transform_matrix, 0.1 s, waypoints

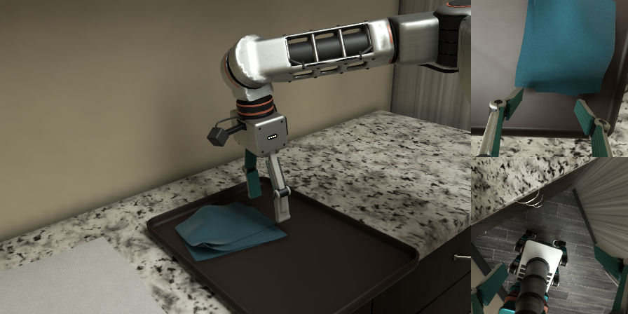R 417 28 1160, 0 0 -100, 51 -86 0, 144. L 410 595 964, 5 -8 -100, 83 56 0, 94. Camera -339 528 1376, 91 15 -39, 14 -99 -5
right matrix: 0.859 0.512 0.001 0.417 0.512 -0.859 0.002 0.028 0.002 -0.001 -1.000 1.160; gripper: 0.144
left matrix: -0.556 0.830 0.054 0.410 0.826 0.558 -0.080 0.595 -0.097 0.001 -0.995 0.964; gripper: 0.094

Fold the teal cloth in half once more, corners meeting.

right matrix: 0.862 0.508 0.000 0.418 0.508 -0.862 0.001 0.029 0.000 -0.001 -1.000 1.159
left matrix: -0.642 0.764 0.062 0.425 0.761 0.645 -0.074 0.605 -0.097 0.000 -0.995 0.969; gripper: 0.072
